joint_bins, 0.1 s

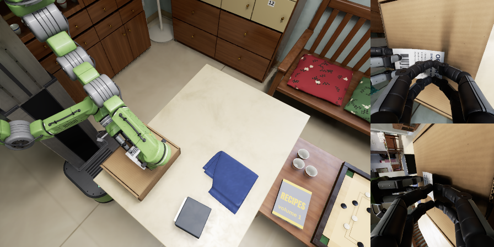R joints -64 -12 32 77 99 91 45, 452 114 109, 84 -7 -54, -54 4 -84, 0, tips 18 -4 146, 18 7 146, -18 11 145, -18 -2 144. L joints -9 35 36 13 58 -140 -116, 540 111 102, -42 0 -91, 91 2 -42, 0, tips 18 6 146, 18 -5 147, -18 -6 147, -18 5 147. Torso joints 746. Base. Camera 904 -46 995, -33 40 -86, 80 61 -2

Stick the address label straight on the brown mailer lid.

128 128 128 128 128 128 128 0 128 128 128 128 128 128 128 128 128 128 128 128 128 129 123 130 126 131 126 0 128 123 125 128 135 122 128 135 122 128 121 122 128 128 128 128
